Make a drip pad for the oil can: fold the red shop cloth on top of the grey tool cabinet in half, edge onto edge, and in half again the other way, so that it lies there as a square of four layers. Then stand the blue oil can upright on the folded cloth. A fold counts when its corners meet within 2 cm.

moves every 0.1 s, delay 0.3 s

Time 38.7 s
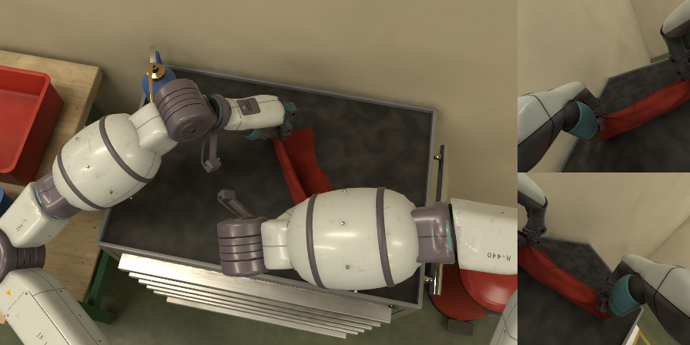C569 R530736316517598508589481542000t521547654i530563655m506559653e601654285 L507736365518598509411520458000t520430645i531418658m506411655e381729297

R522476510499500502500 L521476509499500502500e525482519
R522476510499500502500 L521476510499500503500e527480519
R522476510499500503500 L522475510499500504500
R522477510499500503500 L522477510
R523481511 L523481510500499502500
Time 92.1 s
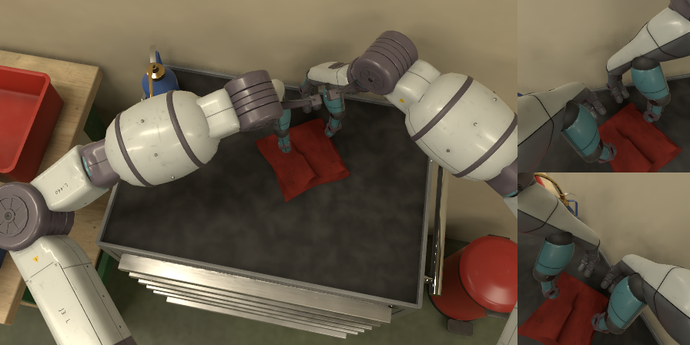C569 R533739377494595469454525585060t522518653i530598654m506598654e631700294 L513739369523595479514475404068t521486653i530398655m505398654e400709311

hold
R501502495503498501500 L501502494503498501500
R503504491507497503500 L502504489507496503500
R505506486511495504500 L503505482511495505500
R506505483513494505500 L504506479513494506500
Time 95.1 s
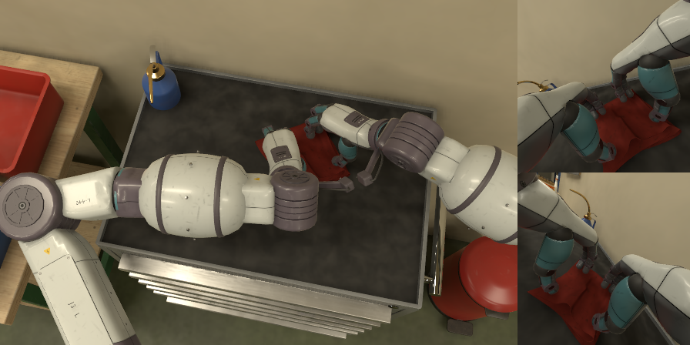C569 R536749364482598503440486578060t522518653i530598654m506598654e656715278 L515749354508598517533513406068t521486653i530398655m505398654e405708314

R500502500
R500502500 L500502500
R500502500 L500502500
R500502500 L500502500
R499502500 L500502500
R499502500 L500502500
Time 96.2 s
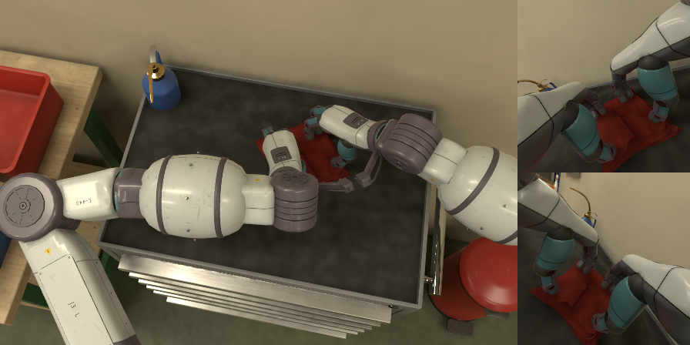C569 R536751364482598503440487578060t522518653i530598654m506598654e656716278 L515750354508598517533513406068t521486653i530398655m505398654e405708314

hold
R500501500 Lt500501500
R500503500
Rt500499500
R500502500 L500502500
hold
L499502500t500501499
Rt500498500 L497502499
L496502499
L496501499t499502500
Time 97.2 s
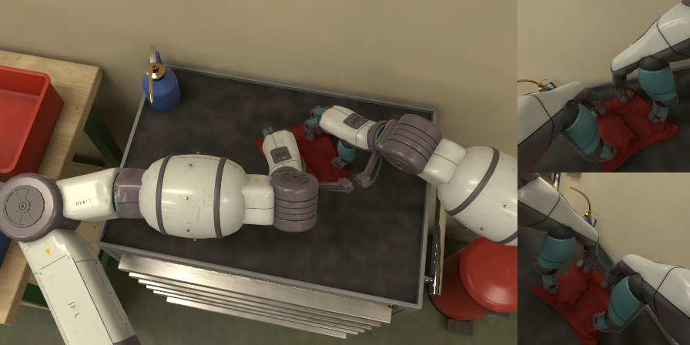C569 R536751364482598503440487579059t521519653i530598654m506598654e656716278 L515750354508598516533513406067t522486654i530398655m505398654e405708314

L497501499t498502500
L497502498
L497502498t497501500
Rt499498500
L499502500
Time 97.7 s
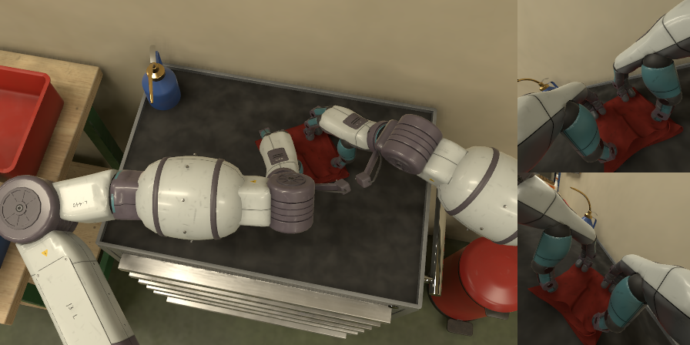C569 R536751364482598503439487579059t521518653i530598654m506598654e656716278 L514750353508598516533513406068t523486653i530398655m505398654e403709313

Lt496502500
Rt499498500
hold
R500496501 L500496500t496501501
R500486501 L500485500
R503473494 L498470502501502501500t497501500
R508463483500500499500t500501500 L494457504500505501500t501499500e494479491
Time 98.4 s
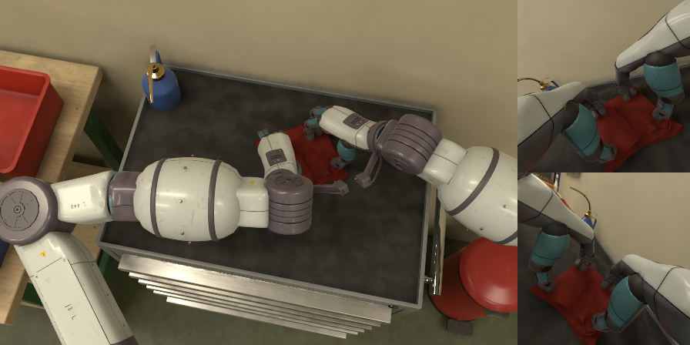C569 R536751364482598503440487579060t522518653i530598654m506598654e656716278 L513750353508598516533513406068t522486653i530398655m505398654e403709313

R515463469500500498500 L488449507500509501500t502499499e485480485
R520469458500500497500 L483447510500512501500e476483480
R523477451499500496500 L479448514499515502500
R524480450498500496500e523485465 L477448517499517502500t501500500
R525482449498500496500e523487463 L476450518499518502500
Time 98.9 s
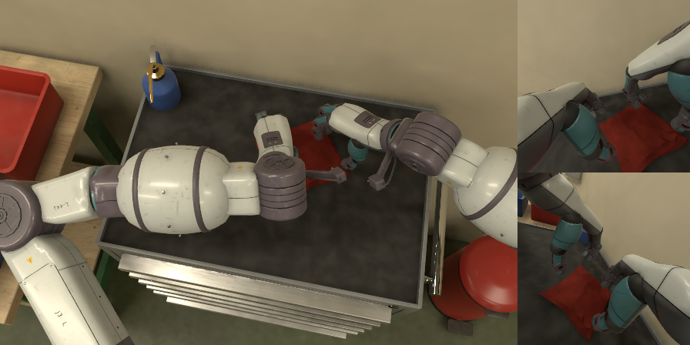C569 R541737356484599503439487579061t521517653i530598654m506598654e659710274 L510732355508598516525513404068t520486653i530398655m505398654e400702310

R526481448498500496500e523489461 L474454518499519501500
R526480448498500496500e520490462 L471460520499519501500
R525481448498500496500e519492461 L469471522499519502500
R525482449498500496500e517492460 L467482524499520502500
R525482449498500496500 L466490525499520502500
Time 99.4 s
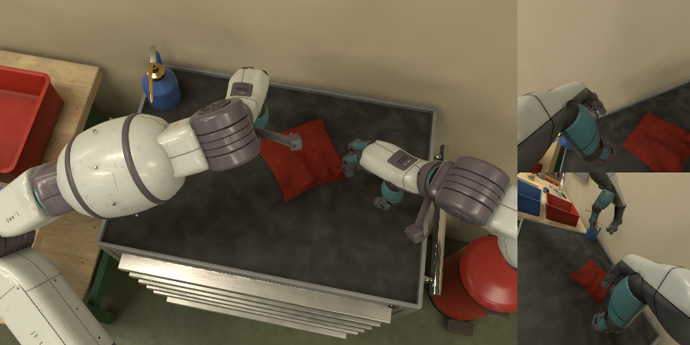C569 R554727331490599503439492579060t521517653i530598654m506598654e671704256 L498707363508599511494512401068t521486653i530398655m505398654e389698300

R524481451498500496500 L465492526500520502500
R522483454498500496500 L465495525500520502500e490508492
R518487463498500497500 L465495525499520502500
R514490473498500497500 L464496526499520502500
R508494484 L465497526499520502500
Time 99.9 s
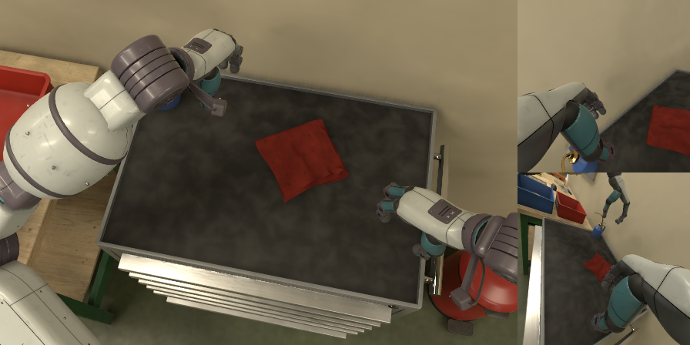C569 R567717306497600502439496579060t521517653i530598654m506598654e681701236 L481700375506600507460509409068t521486653i530398655m505398654e381702293

L465497526499520503500
L466496525499519503500e509498509
L466495525499519503500e512495511
R501500500 L468497523500518503500e513496512
L472501520500516502500e512497511
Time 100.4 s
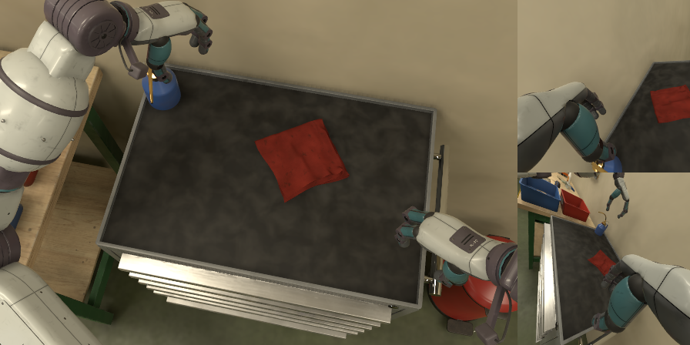C569 R572713296500600501439499579060t521517653i530598654m506598654e684701226 L463698387504600503431505428068t521486653i530398655m505398654e381705293

L476507517500513502500
L481513514500511502500
L486521511499508502500
L491526507499505502500
L496528504
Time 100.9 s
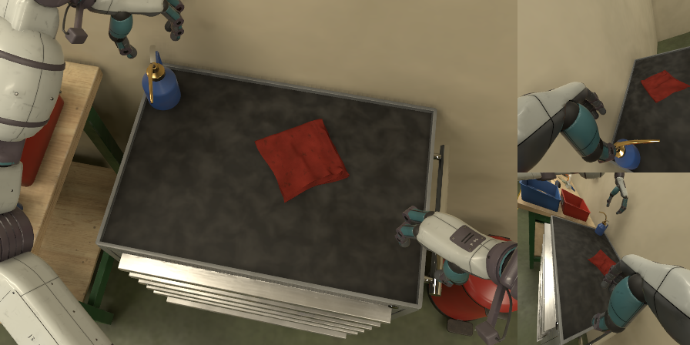C569 R572713296500600501439500579060t521517653i530598654m506598654e684700226 L448699396501600501413502450068t521486653i530398655m505398654e386704299

L498529501
L499527500
L500526500e491510494
L501519500e493505495
L500510500
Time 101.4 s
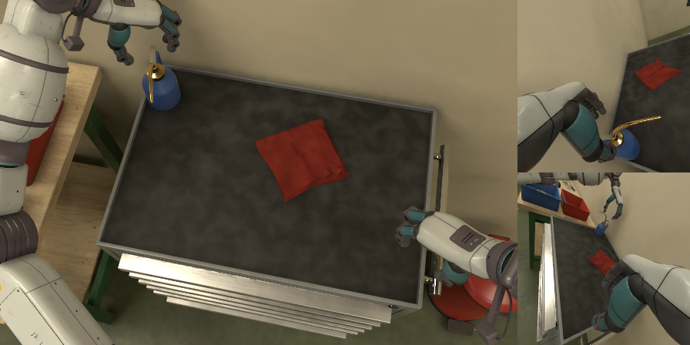C569 R572714296500600500439499579060t521517653i530598654m506598654e684700226 L444712399499600500410499456068t521486653i530398655m505398654e385709299

hold
hold
hold
L499508500
L498516501500500499500
L498522501
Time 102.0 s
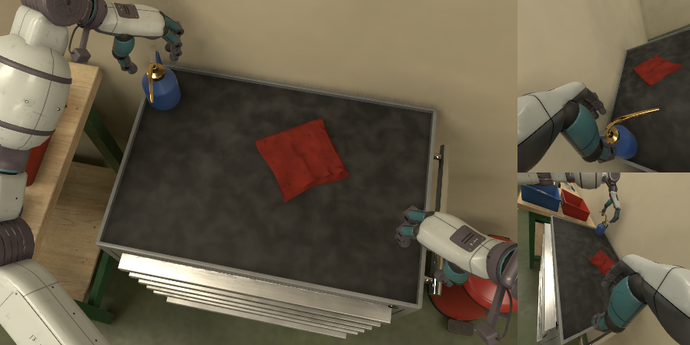C569 R572713296500600501439499579060t521517653i530598654m506598654e684701226 L444718399499600500410499456068t521486653i530398655m505398654e383712297

L499522501
L500521500
L500517500
L500510500
L500504500
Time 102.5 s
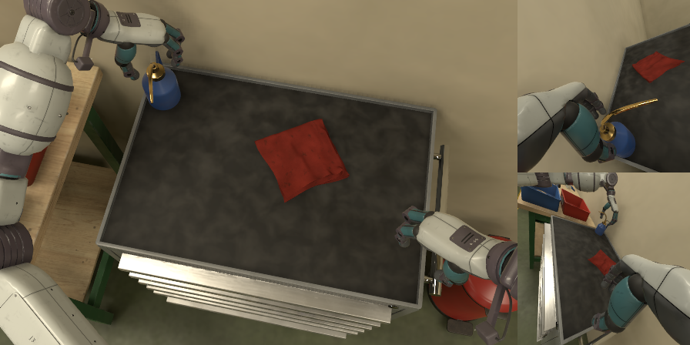C569 R572714296500600500439500579060t521517653i530598654m506598654e684701226 L444726399500600500410500456068t521486653i530398655m505398654e381716296

hold
hold
hold
Lt500496500i500504500m500503500
Lt500495500i500505500m500505500
Lt500495500i500505500
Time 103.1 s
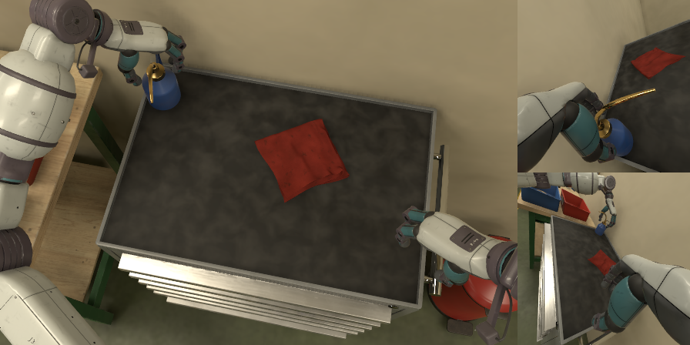C569 R572714296500600500439500579060t521517653i530598654m506598654e684701226 L444730399500600500410500456068t521486653i530398655m505398654e380718295

Lt500496500i500505500m500505500
Lt500496500i500505500m500505500
Lt500496500i500505500m500505500
Lt500496500i500505500m500505500
Lt500497500i500505500m500505500
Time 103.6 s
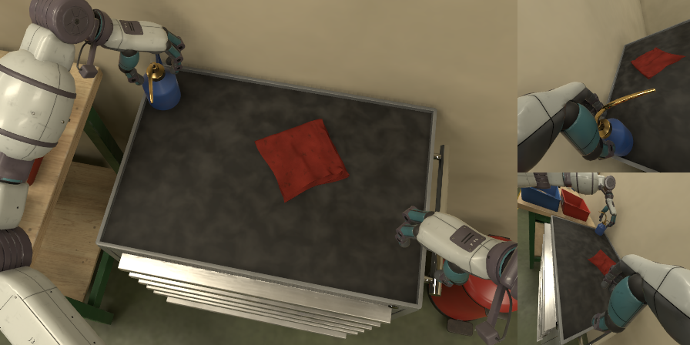C569 R572714296500600500439500579060t521517653i530598654m506598654e684701226 L444730399500600500410500456056t521481653i530405655m506404654e380718295

Lt500497500i500505500m500505500
Lt500497500i500505500m500505500
Lt500496500i500505500m500505500
Lt500496500i500505500m500505500
Lt500496500i500505500m500505500
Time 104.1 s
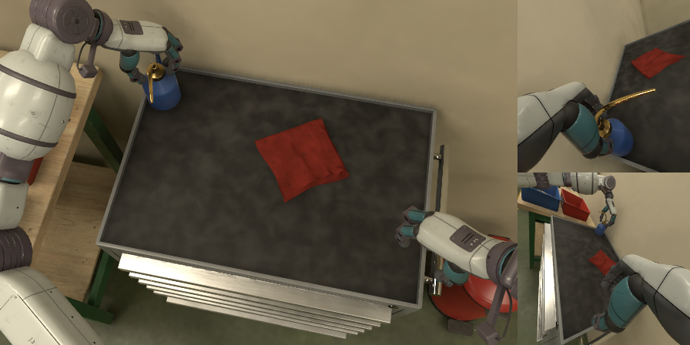C569 R572714296500600500439500579060t521517653i530598654m506598654e684701226 L444730399500600500410500456043t522476653i530413655m506412654e380718295

Lt500496500i500499500m500505500
Lt499500500i500501500m501500500
Lt501487498i500510498m500503499
Lt502477494i500517495m500507497
Lt502475493i500517495m500509497
Lt502474493i499518495m501510497
Lt502474493
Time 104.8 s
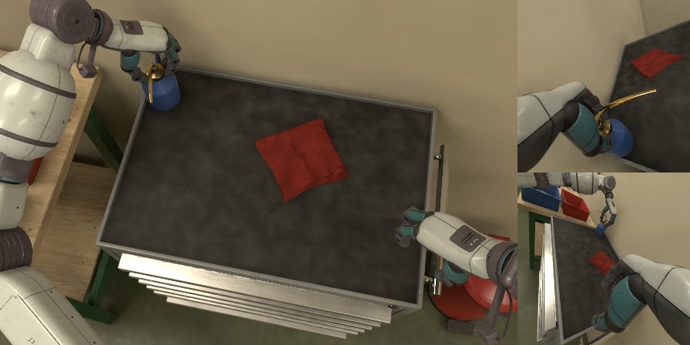C569 R572714296500600500439500579060t521517653i530598654m506598654e684701226 L444730399500600500410500456032t522471653i530418655m506418654e380718295

Lt502473492i499519494
Lt502472492
Lt502471492
L501499499t502470491i499520493m500510496
L505491497
L510482495t503469490m500511496
L515472492t504467489i500522492e505486504
L519467489t504464488i500524492m501512495
R500500499 L524469486499500500500
L529477484
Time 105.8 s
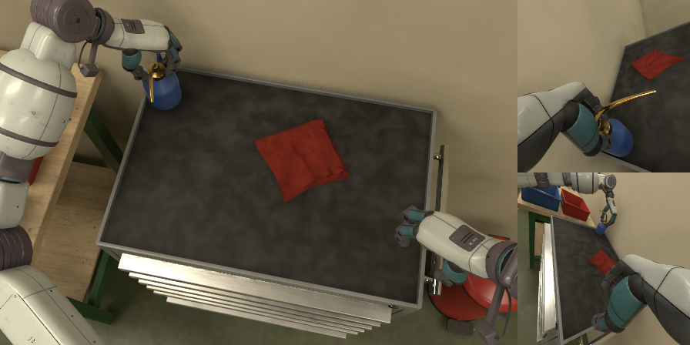C569 R572714296500600500439500579060t521517653i530598654m506598654e684701226 L446728398500600500410500456030t521470653i530419655m505419654e380717296

L535487481
L540492478e502497503
L544496475e503497502
L546496474e504496503
L547498473e506497505
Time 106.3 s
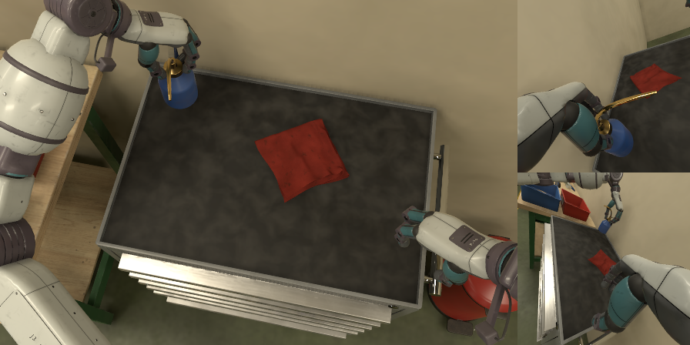C569 R572714296500600500439500579060t521517653i530598654m506598654e684700226 L458716392500600500410500455030t521469653i531419655m506419654e383712298

L548498474e509497508
L548499474e511496509
L548498474e512493509
L547498473e513494510
L548497473e516494512
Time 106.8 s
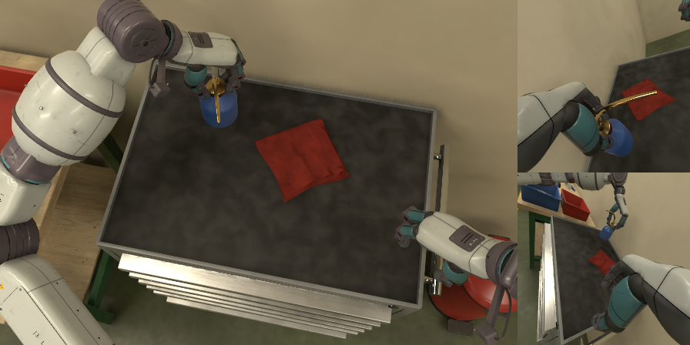C569 R572714296500600500439500579060t521517653i530598654m506598654e684700226 L482714379500600500411500455030t521469653i531419655m506419654e386711300

L547498474500500500500e519491513
L547498474e521491514
L542500477e518494512
L537502479e517496511
L527511484e512500508
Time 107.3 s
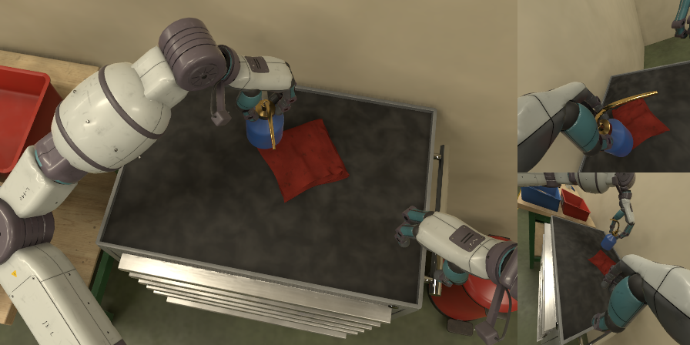C569 R572714296500600500439500579060t521517653i530598654m506598654e684700226 L506714367500600500410500456030t521469653i531419655m506419654e393707306

L519519489e506505505
L510524495e498510501
L503523498t505464488e495510499
L499514500
hold
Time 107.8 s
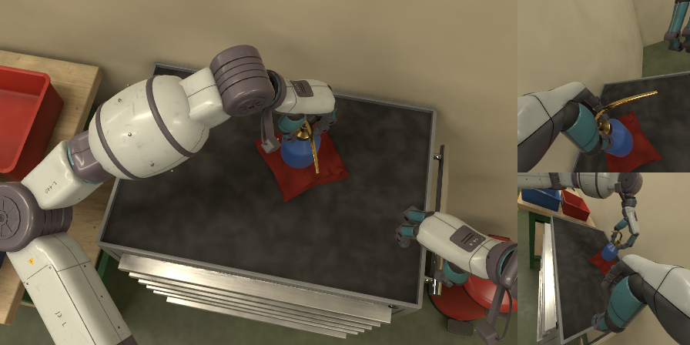C569 R572714296500600500439499579060t521517653i530598654m506598654e684701226 L523718358500600500410500456030t521469653i531420655m506419654e401706311

hold
hold
L500499500
L500500500
L500502500
L500503500
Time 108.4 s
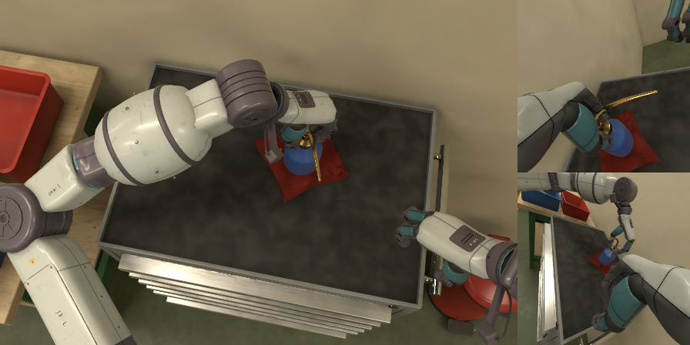C569 R572714296500600500439500579060t521517653i530598654m506598654e684701226 L524724357500600500410500456030t522469653i531419655m506419654e400709311

L500504500
L500504499
L500504499
L500504500
L500504500
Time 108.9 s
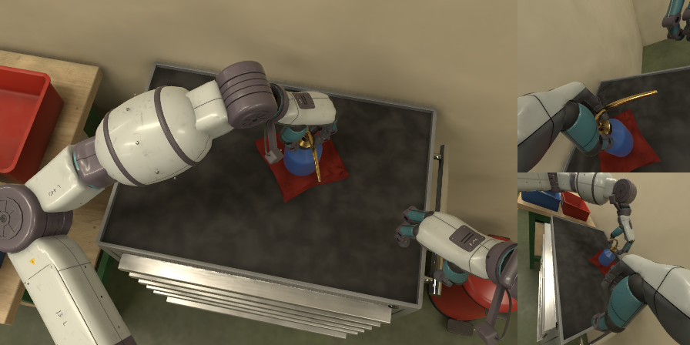C569 R572714296500600500439500579060t521517653i530598654m506598654e684701226 L524726358500600500410500456030t522469653i531419655m506419654e399709311

L500504500
L500503499
L500503500
L500504500
L500505500
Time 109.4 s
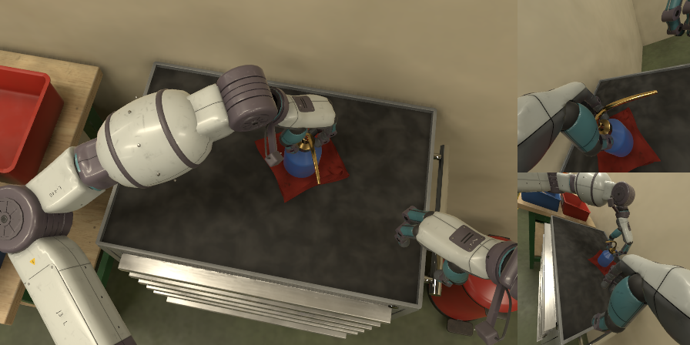C569 R572714296500600500439500579060t521517653i530598654m506598654e684701226 L524728357500600500410500456030t522469653i531419655m506419654e399711311

L500499500
Lt506464488i498524491
hold
hold
hold
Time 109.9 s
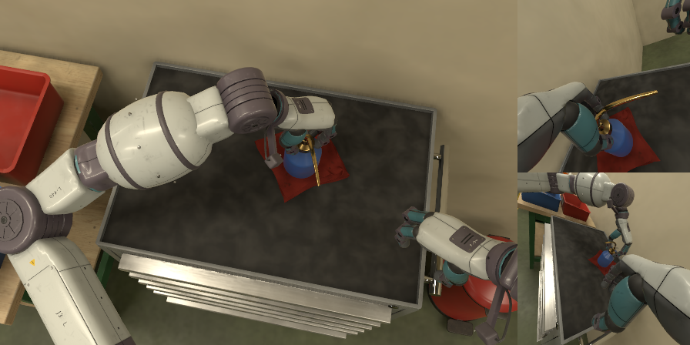C569 R572714296500600501439499579060t521517653i530598654m506598654e684701226 L524729357500600500410500456030t522469653i531420655m506419654e399711311

hold
L500501500t503478494i499515495m501507497
Lt500496499i500503499m500501499
Lt500501500i500499500m500499500
hold
Li500499500m500499500
Lt501500500m500499500
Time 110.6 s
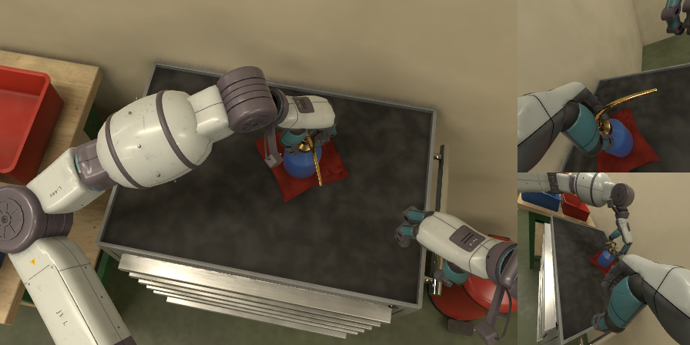C569 R572714296500600500439500579060t521517653i530598654m506598654e684701226 L524729357500600500410500456030t523470653i530419655m506420654e399711311

L500500500t500503500i500496500m500496500
Lt500506500i500491500m500491500
Lt499508500i499489500m500489500
Lt499508500i499489500m500489500
Lt499509500i500490500m500490500
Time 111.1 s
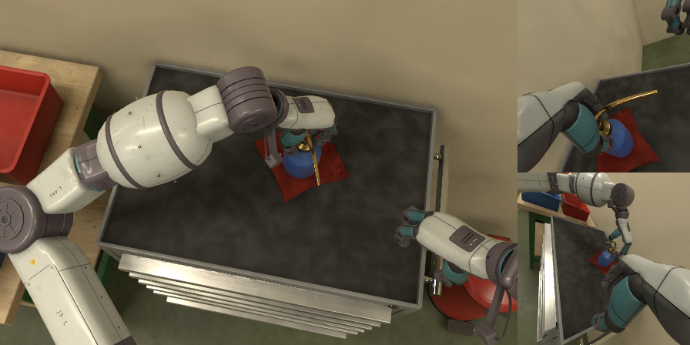C569 R572714296500600500439500579060t521517653i530598654m506598654e684701226 L524729357500600500410500456038t523474653i530415655m505415654e399711311

Li500492500m500492500
hold
hold
hold
hold
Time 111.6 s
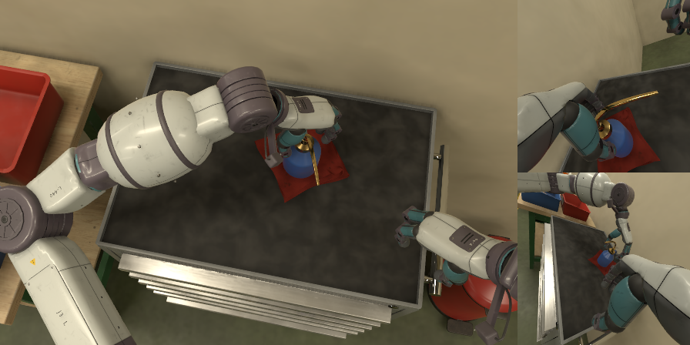C569 R572714296500600500439500579060t521517653i530598654m506598654e684701226 L524729357500600500410500456066t521486653i530399655m505399654e399711311

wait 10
L500497500
L500489500
L500478500
L500467500
L500459500e509480502
L500453500e511476502
L499451500e511475501
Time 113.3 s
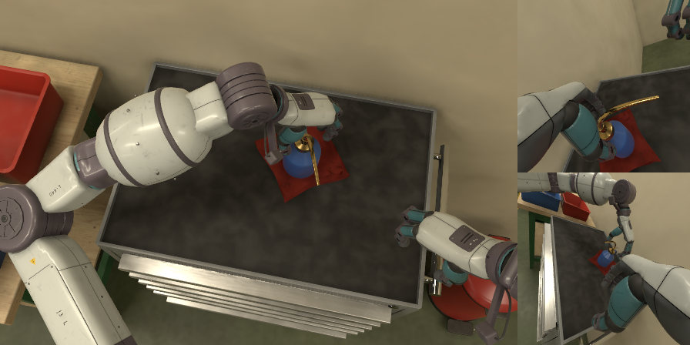C569 R572714296500600500439500579060t521517653i530598654m506598654e684701226 L524725357500600500410500456068t521486653i530398655m505398654e400710311

L495451499e510476500
L486455498
L472465497
L460477496
L454483496e475500483
